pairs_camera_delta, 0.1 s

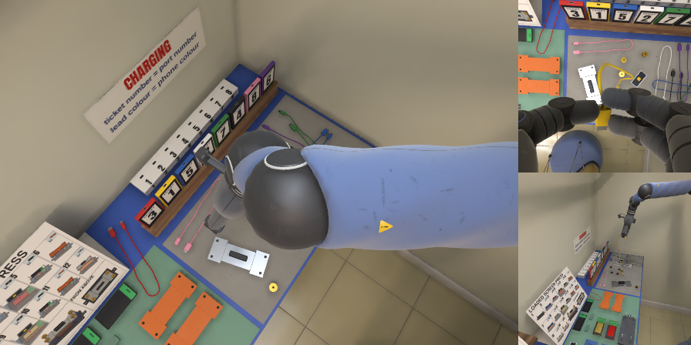R -46 50 642, -18 23 96, 59 -75 29, 4, tips 0 -17 159, 15 6 161, -15 14 160. Base. Camera 1880, 1 -35 -94

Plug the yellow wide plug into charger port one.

position x=-39 y=-21 z=+24 rotation rx=+2.1 ry=-2.8 rz=+1.1 grip=-4 thumb thumb_x=+0 thumb_y=+7 thumb_z=-4 index index_x=+0 index_y=-7 index_z=-4 middle middle_x=+0 middle_y=-6 middle_z=-3 | base forward=+0 left=+0 turn_left=+0.0
